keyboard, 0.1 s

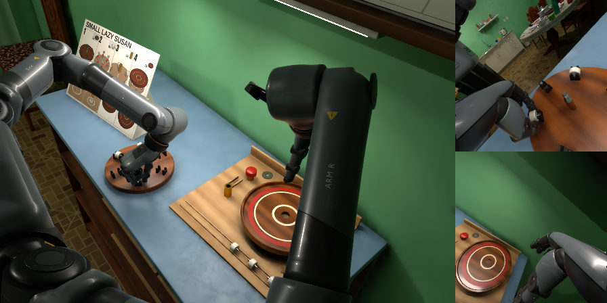R 176 439 485, 0 100 0, 80 0 60, 96, tips 17 -13 122, 29 106 123, 6 107 125, -18 107 121. L -227 738 722, -1 100 1, 90 0 43, 7, tips 16 -29 123, 25 -61 125, 6 -45 64, -14 -42 56. Base. Camera 776, 3 65 76, 100 -4 0

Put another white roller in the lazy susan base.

L> x7 thumb -3 14 4 index 1 -14 6
